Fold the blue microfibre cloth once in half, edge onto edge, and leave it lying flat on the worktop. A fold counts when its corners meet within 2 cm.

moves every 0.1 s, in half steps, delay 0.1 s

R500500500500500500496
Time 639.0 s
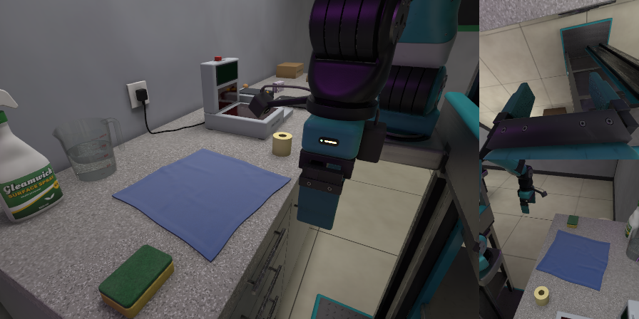C528 R526546316500600500546501589094e568448362

R492502502
R483506507500502500489
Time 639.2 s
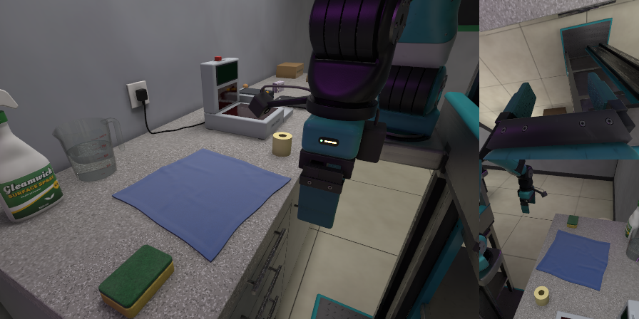C528 R526546316500600500546501589090e568448362

R462514512
R441522520502504499484
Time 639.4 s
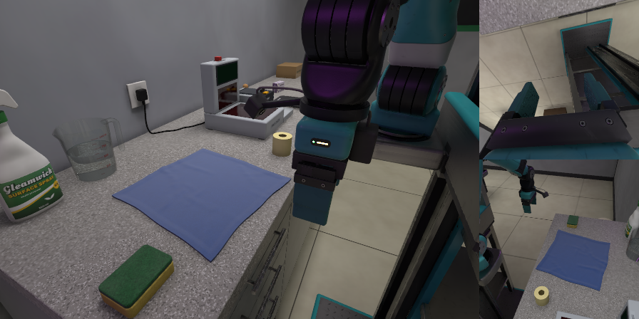C528 R524547317500600500547500588079e567449362

R418534528503506497500
R407542533503508497485
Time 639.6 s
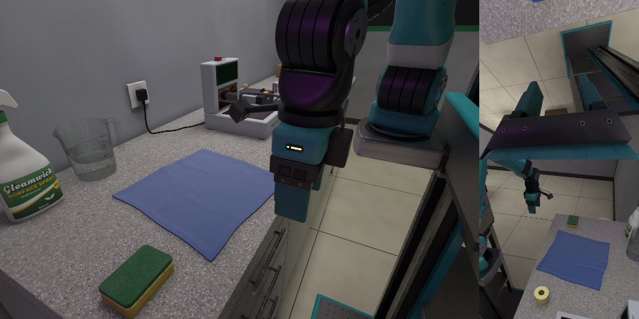C528 R517550319500600501548500588063e563451361

R402552535502510499500
R405558532502508499485
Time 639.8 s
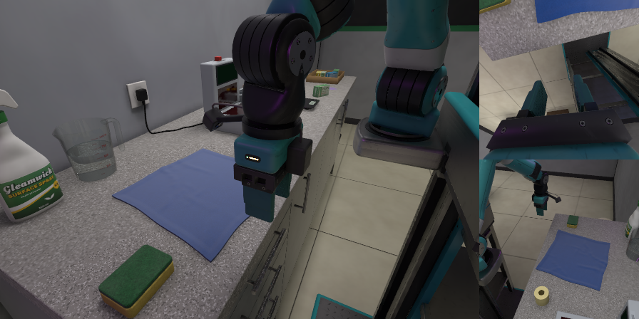C528 R507554322502600502551498586047e556454359

R411570530502508499500
R420580528504508499500
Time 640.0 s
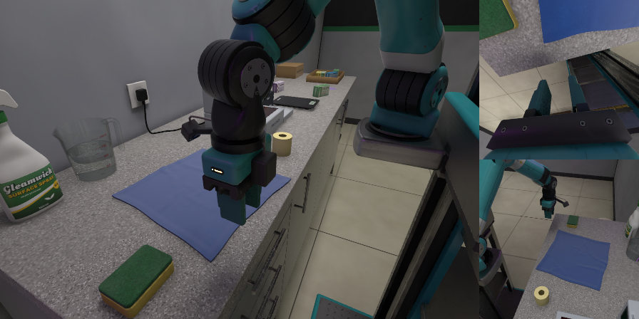C528 R495562326502600502554497584032e544462358

R436586523502508499500
R457584516502506499500
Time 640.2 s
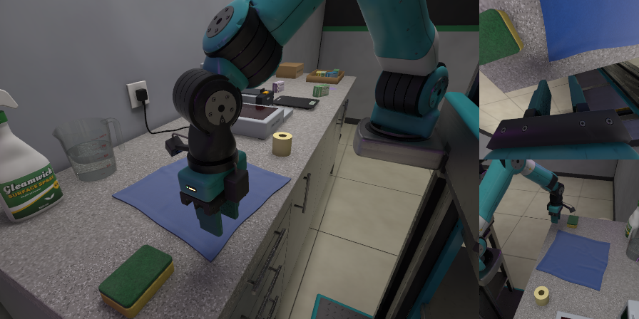C528 R488571329503600504556495583032e537469356

R477568508502506499500
R490550503
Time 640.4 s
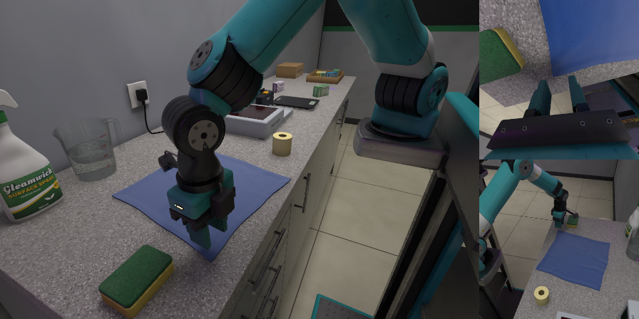C528 R486578330503600504557495582032e534472356

R498526501
hold
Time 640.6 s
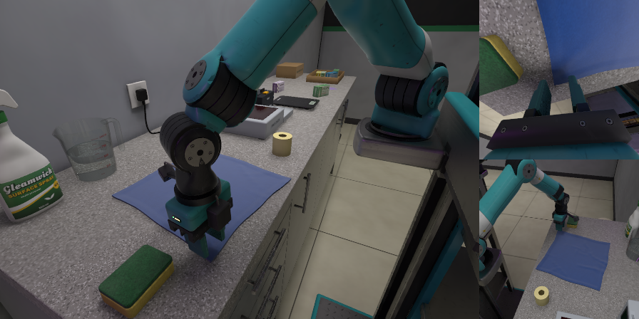C528 R485582330504600504558494581032e531477354

hold
hold
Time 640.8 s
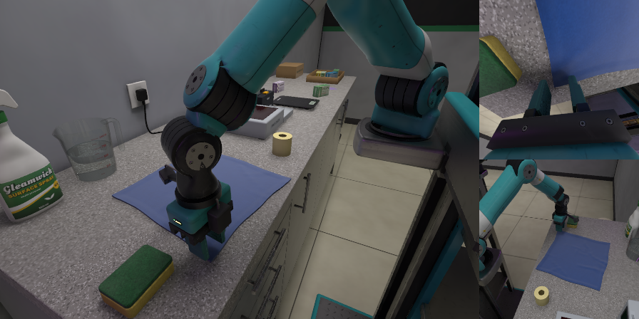C528 R485582330503600504558494581032e531477354

hold
R499502498
R499508498
R500512500
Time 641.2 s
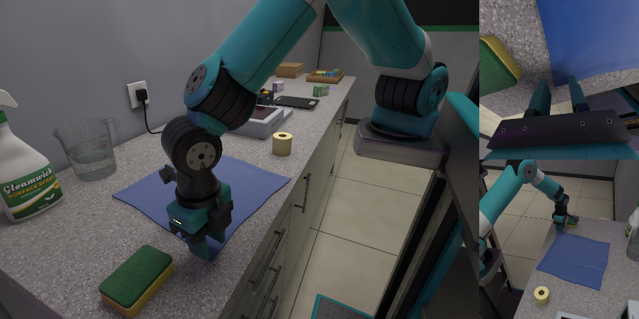C528 R485582330503600504558495581032e531477354

R502512499
R502512499
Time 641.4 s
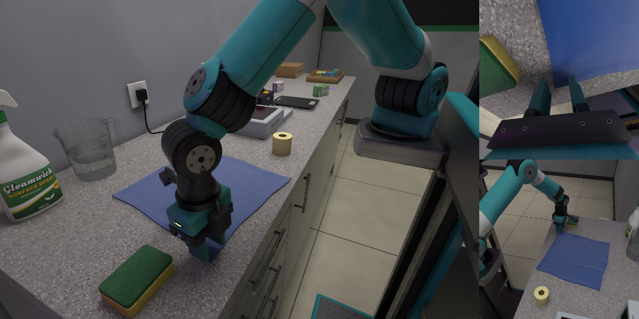C528 R485584330503600504558495581032e530478354

R500514500501498502500
R500512500
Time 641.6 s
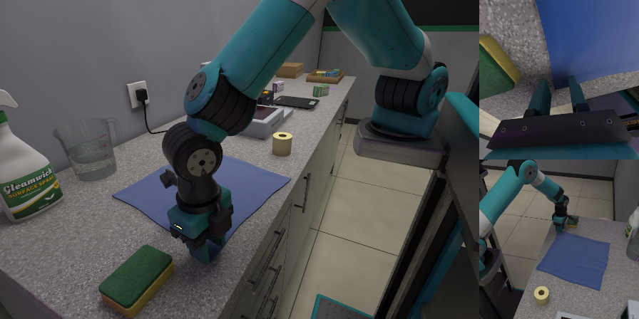C528 R485585330503600504558495581032e530478354

R500512500
R500512500
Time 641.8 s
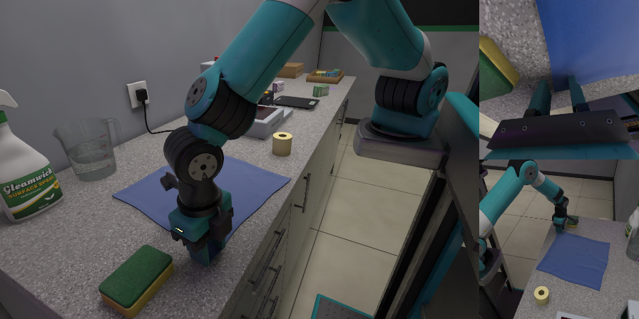C528 R485586330503600505558495582032e530479353

R500512500
R500512500
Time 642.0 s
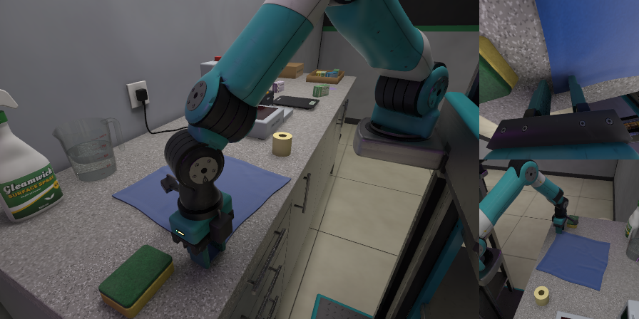C528 R485587330503600505558495582032e529480353

R500516500
R500500500
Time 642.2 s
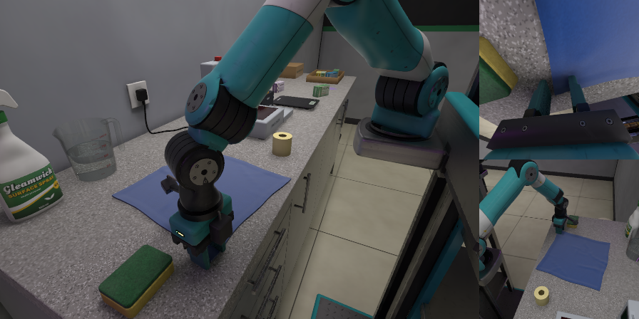C528 R485588330502600505558495582033e529480353

hold
hold
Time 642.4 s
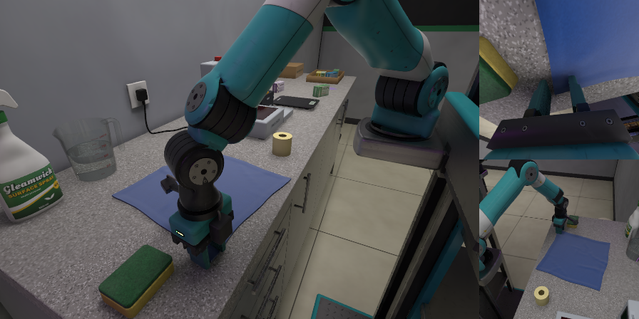C528 R485587330503600505558495582032e529480353

hold
hold
hold
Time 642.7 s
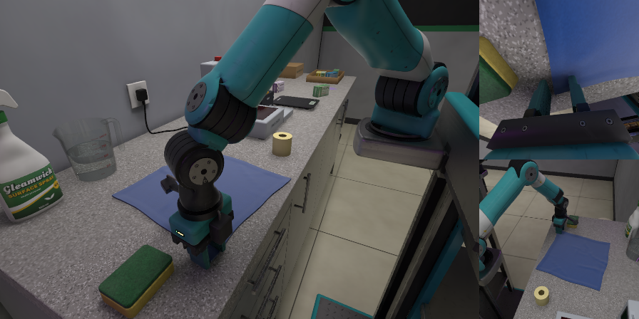C528 R485588330503600505558495582032e529480353

R503502503498500501491
R506502507498500501482
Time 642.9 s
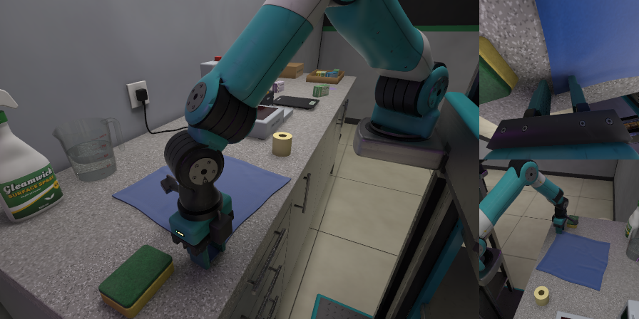C528 R485588330502600505558495582031e529480353

R506502509
R506502509500500500493
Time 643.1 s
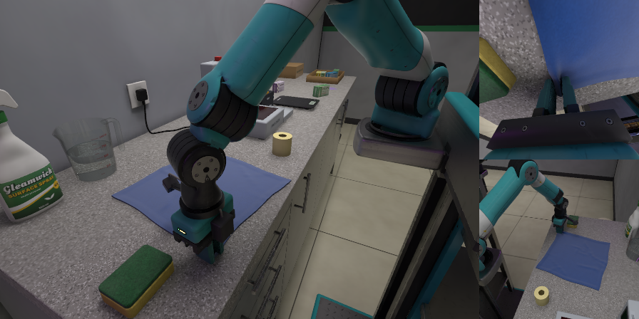C528 R486587330502600504558495582014e529479353

R507502511500502500493
R506502509
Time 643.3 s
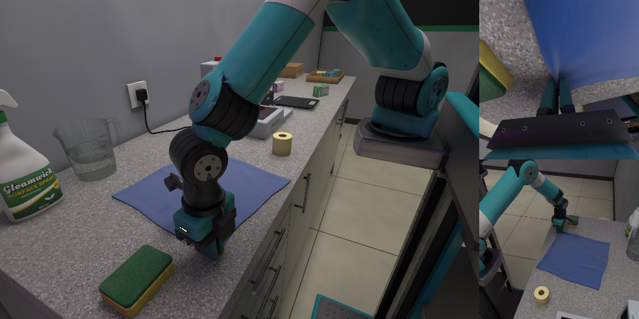C528 R486587331502600504558495582007e530479354

R504502507499500498500
hold
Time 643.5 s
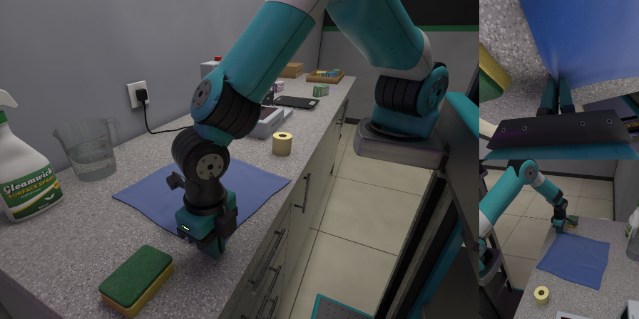C528 R487587332502600504558496581006e530478354

hold
hold
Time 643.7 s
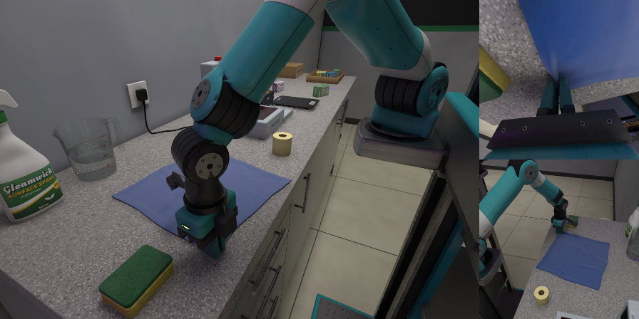C528 R487587332503600504558495581006e530478354

R502492501
R503480503
R506460507
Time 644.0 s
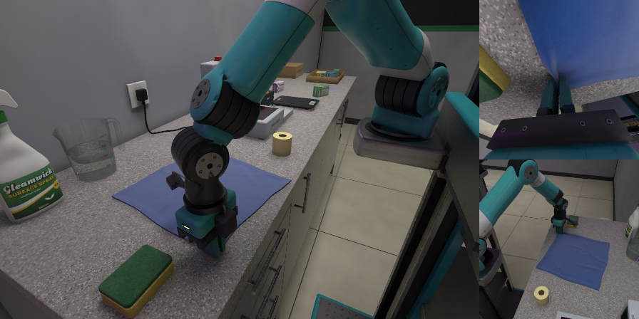C528 R487587332503600504558495581006e530478355

R510440514
R522422527
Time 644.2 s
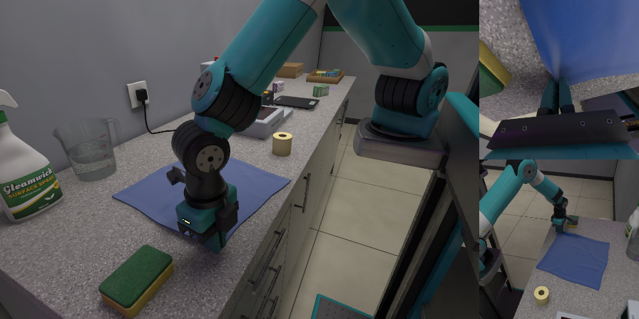C528 R488584333503600504558495581006e531475356

R532418543499500502500
R545422558
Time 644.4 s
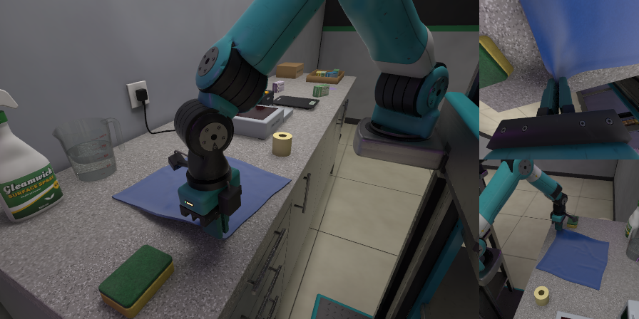C528 R490574336503600504558496581006e538465361

R554436568498500501500
R560450577
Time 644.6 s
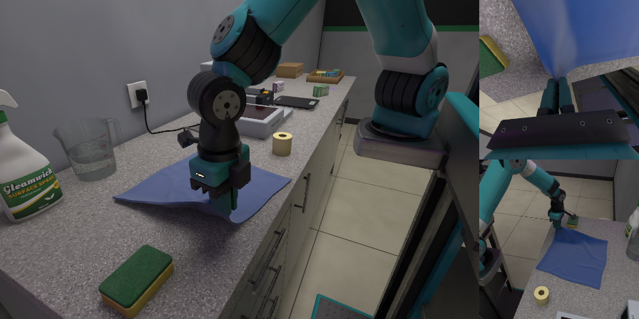C528 R494568341501600503558497581006e541462364

R564464582498500501500
R566482586
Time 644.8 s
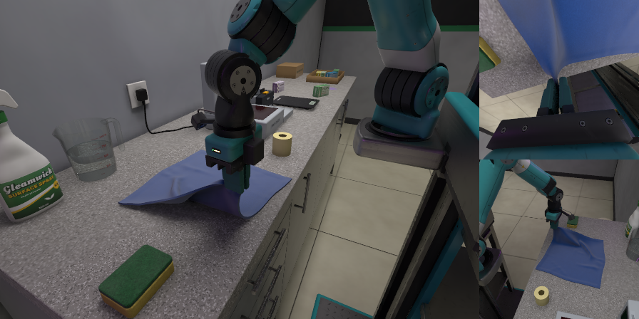C528 R500562349501600502558497581006e548455369

R567498588498500501500
R566516584
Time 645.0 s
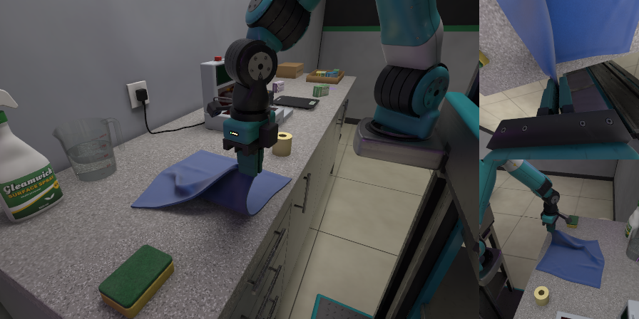C528 R506560358501600501558498582006e553451375

R563530580498502501500
R551540565
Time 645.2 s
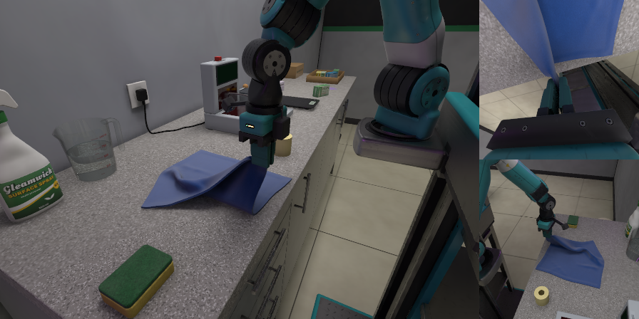C528 R515562368500600501558499582006e557448381

R539542552
R525536533
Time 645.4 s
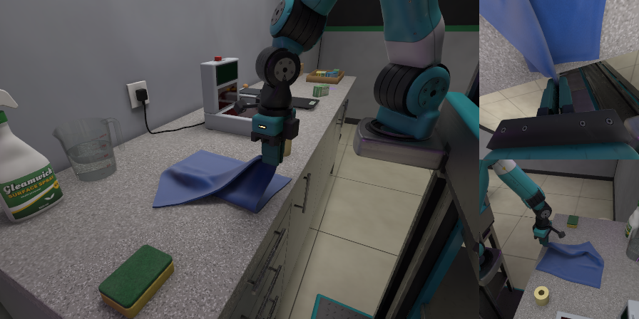C528 R519565374500600500559500581006e557448382

R515524519
R508512508
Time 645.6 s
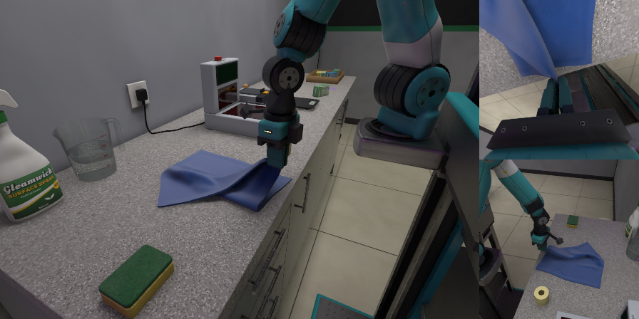C528 R521569377500600500559500581006e555449383

hold
hold
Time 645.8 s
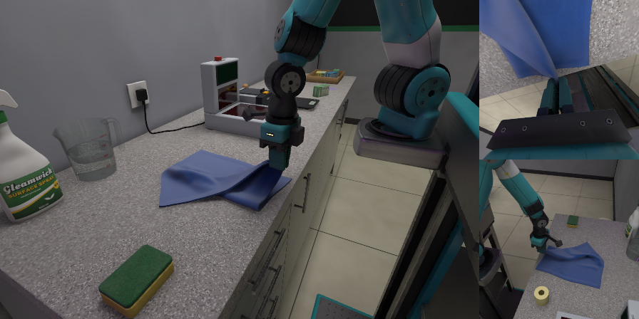C528 R523571379500600500559500581006e554449383

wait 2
R502502508
R509508516
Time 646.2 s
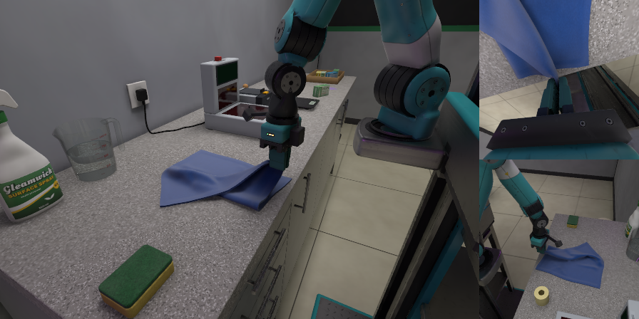C528 R523571379500600500559499581006e554449383

R518518530
R523530539
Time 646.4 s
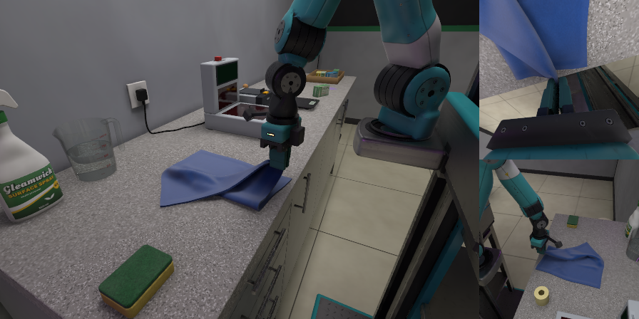C528 R523571380500600500559499581006e553450384

R520544536
R512554522500498500500
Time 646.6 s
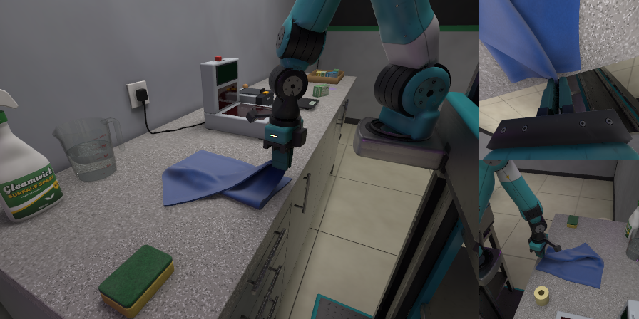C528 R525574384500600500559500581006e551451386

R504544507
R500530500
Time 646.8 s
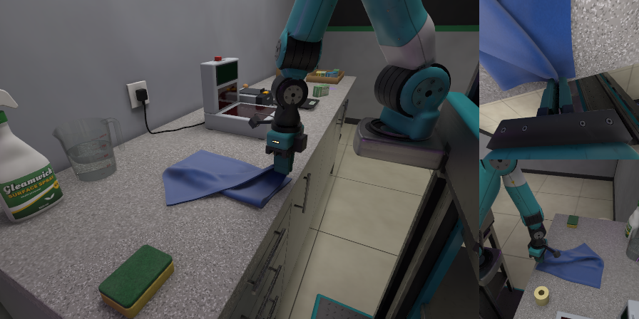C528 R527580387500600500558500581006e545454387

R499516496
R499510498500500500512
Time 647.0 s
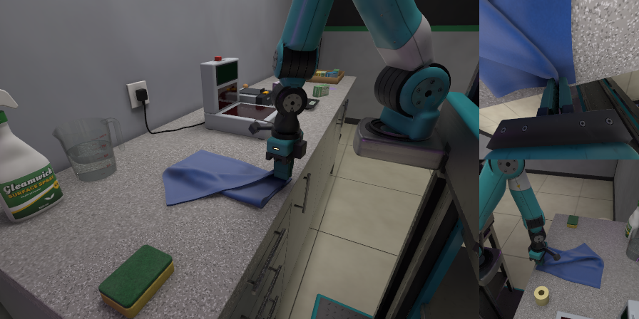C528 R527583387500600500558500582006e541457387

R503502505
R507496511500500500514
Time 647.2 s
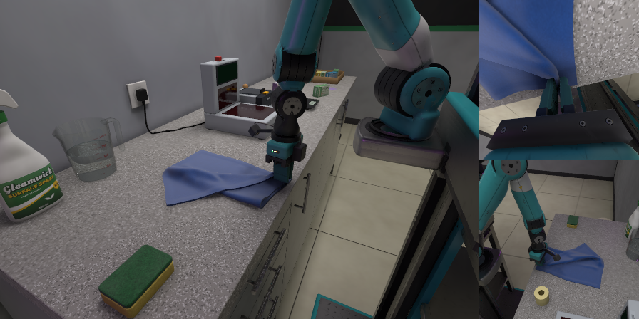C528 R527584386500600500558500582018e540457387

R507492511
R505490509
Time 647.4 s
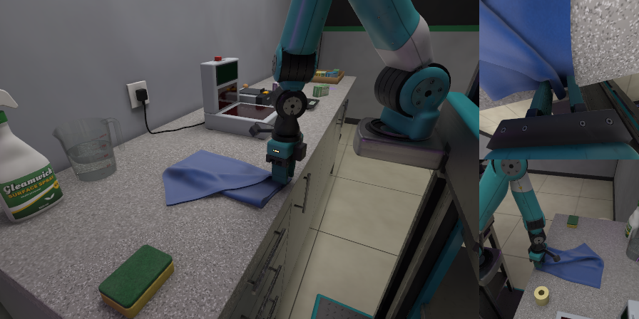C528 R527584388500600500558500582032e541457388

R502492506
hold
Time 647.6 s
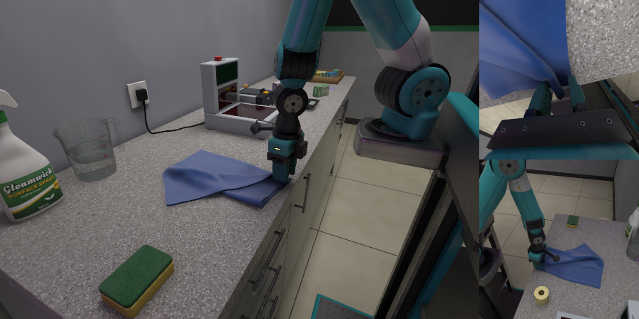C528 R528583388500600500558500582032e542456389

hold
hold
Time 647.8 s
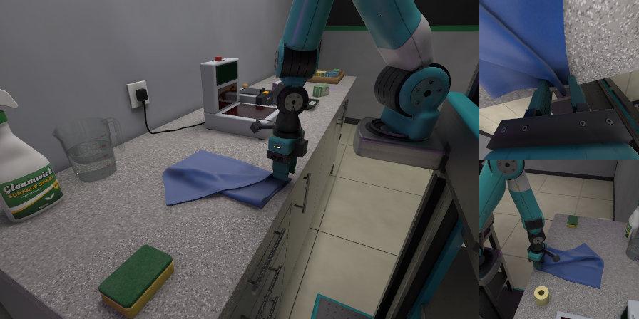C528 R528582389500600500558500582032e542456389

R498490501500500494500
R498476499500500492500
R489454497499500498500
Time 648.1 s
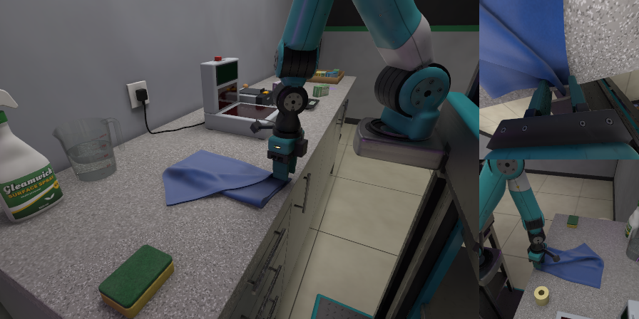C528 R528582389502600500558499582032e543456389

R477438492500500506500
R448436483500494506500
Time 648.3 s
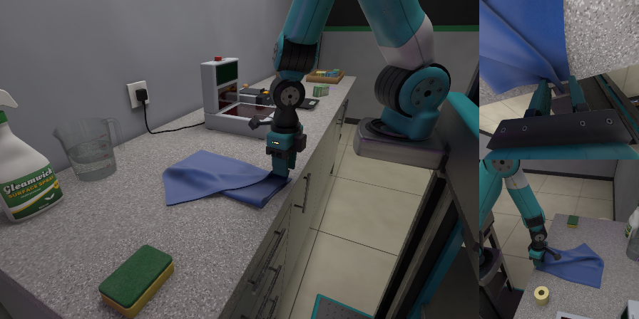C528 R527578388503600500558498582032e547453389

R420448474501486502500
R400466467502482499500
